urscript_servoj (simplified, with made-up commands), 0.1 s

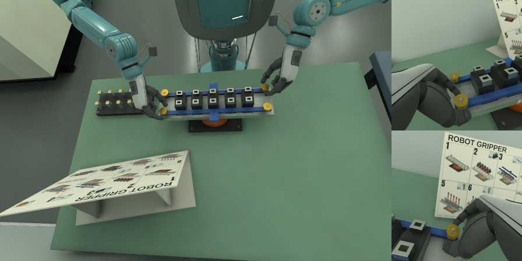R joints 84 65 -84 115 51 -46 85, 554 -222 111, 10 48 -87, 98 -20 0, 20, tips 15 22 124, 16 72 126, 7 43 74. L joints 89 57 -93 132 37 -59 107, 481 124 112, 6 -49 -87, -99 -14 1, 20, tips 15 -22 125, 15 -71 125, 6 -43 74. Torso joints 246. Base. Camera 850 -27 678, -36 -13 -92, -2 99 -13
right: servoj([1.4700, 1.1389, -1.4733, 2.0146, 0.8977, -0.8113, 1.4784])
right: rq_move(201)
right: set_thumb([0.015, 0.022, 0.124])
right: set_index([0.016, 0.072, 0.126])
right: set_middle([0.007, 0.043, 0.074])
left: servoj([1.5518, 0.9994, -1.6224, 2.3045, 0.6446, -1.0228, 1.8708])
left: rq_move(202)
left: set_thumb([0.015, -0.022, 0.125])
left: set_index([0.015, -0.071, 0.125])
left: set_middle([0.006, -0.043, 0.074])
set_torso([0.246])
set_base([0.000, 0.000, 0.0000])

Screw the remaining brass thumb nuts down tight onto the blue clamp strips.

right: servoj([1.5222, 1.1380, -1.5148, 1.8604, 1.3401, -0.6511, 0.8892])
right: rq_move(206)
right: set_thumb([0.015, 0.023, 0.124])
right: set_index([0.015, 0.069, 0.125])
left: servoj([1.5028, 0.8822, -1.5928, 2.3667, 0.5098, -1.3743, 2.1969])
left: rq_move(207)
left: set_thumb([0.015, -0.024, 0.125])
left: set_middle([0.006, -0.043, 0.075])
set_base([0.000, 0.000, 0.0001])
